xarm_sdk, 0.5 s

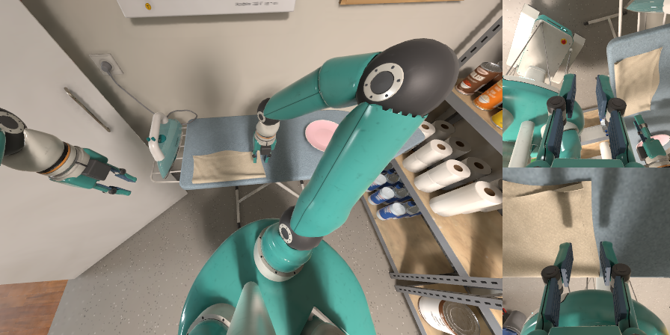R 307 -355 924, 5 4 -100, -71 -70 -7, 32. L 469 17 1080, -2 -17 -99, 50 -86 13, 24. Camera 104 -52 1477, 32 -39 -86, -77 -64 0
right.set_servo_cartesian([307.4, -355.5, 924.0, -176.2, -0.2, -45.6])
right.set_gripper_position(280)
left.set_servo_cartesian([469.1, 17.1, 1079.9, 172.2, 5.9, 29.5])
left.set_gripper_position(210)

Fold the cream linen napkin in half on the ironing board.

right.set_servo_cartesian([306.1, -354.6, 910.6, -176.2, -0.2, -45.5])
left.set_servo_cartesian([469.0, 17.1, 1080.0, 172.2, 5.9, 29.5])
